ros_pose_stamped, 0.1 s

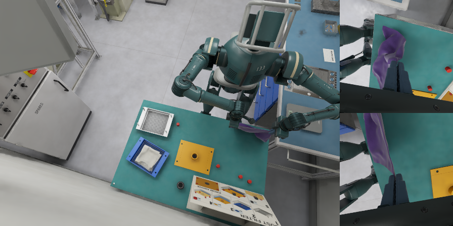R 356 17 187, -1 12 -99, 100 0 -1, 2. L 350 233 194, -1 -13 -99, 100 0 -1, 2. Base. Camera 817 -179 1251, -37 -16 -91, -28 96 -5
right_pose: {position: {x: 0.3558, y: 0.0169, z: 0.1873}, orientation: {x: -0.705, y: -0.707, z: -0.040, w: 0.046}}
right_gripper: {position: 0.0017}
left_pose: {position: {x: 0.3501, y: 0.2326, z: 0.1940}, orientation: {x: 0.706, y: 0.705, z: -0.049, w: 0.041}}
left_gripper: {position: 0.0020}
base: {forward: 0.0000, left: 0.0000, turn_left: 0.000}

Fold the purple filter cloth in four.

right_pose: {position: {x: 0.3964, y: 0.0167, z: 0.1528}, orientation: {x: -0.705, y: -0.706, z: -0.043, w: 0.044}}
right_gripper: {position: 0.0003}
left_pose: {position: {x: 0.3910, y: 0.2320, z: 0.1579}, orientation: {x: 0.706, y: 0.706, z: -0.046, w: 0.043}}
left_gripper: {position: 0.0003}
